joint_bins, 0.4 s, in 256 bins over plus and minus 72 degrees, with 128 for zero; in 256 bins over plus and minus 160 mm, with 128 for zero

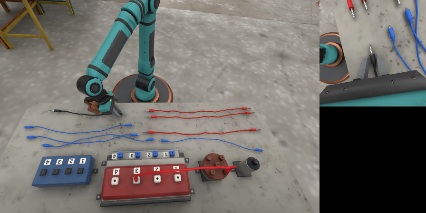R joints 52 -7 122 23 77 57, 405 -308 18, 19 37 -91, 89 -45 0, 24. Base. Camera 892 -355 720, -50 32 -81, 44 89 8

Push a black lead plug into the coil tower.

128 128 128 128 128 128 0 128 128 128
